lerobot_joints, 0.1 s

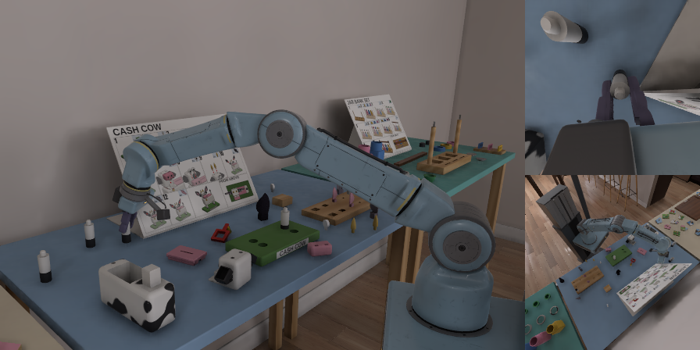R joints 2 59 12 50 -27 60 -14, 810 40 45, 34 4 -94, 11 -99 0, 20. Torso joints 405. Base. Camera 191 893 461, 29 -92 -27, -95 -31 2
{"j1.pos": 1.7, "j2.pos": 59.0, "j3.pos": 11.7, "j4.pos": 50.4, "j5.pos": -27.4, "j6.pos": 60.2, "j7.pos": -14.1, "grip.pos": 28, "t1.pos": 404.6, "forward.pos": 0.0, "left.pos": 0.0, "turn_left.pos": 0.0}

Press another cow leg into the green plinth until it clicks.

{"j1.pos": 2.1, "j2.pos": 56.6, "j3.pos": 11.8, "j4.pos": 52.7, "j5.pos": -27.2, "j6.pos": 60.2, "j7.pos": -14.1, "grip.pos": 15, "t1.pos": 404.8, "forward.pos": 0.0, "left.pos": -0.1, "turn_left.pos": 0.0}
